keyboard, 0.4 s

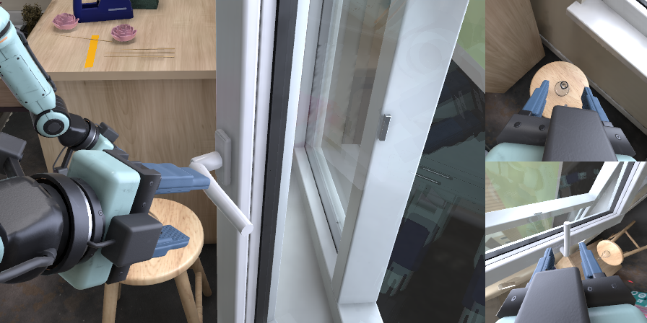R -49 317 343, 54 50 67, -32 86 -39, 50. L -242 683 882, 49 79 37, 61 0 -79, 66. Camera 1377, 2 60 80, 100 -3 0

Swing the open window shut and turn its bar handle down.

R> d9 f12 w1 i8 e5 l3
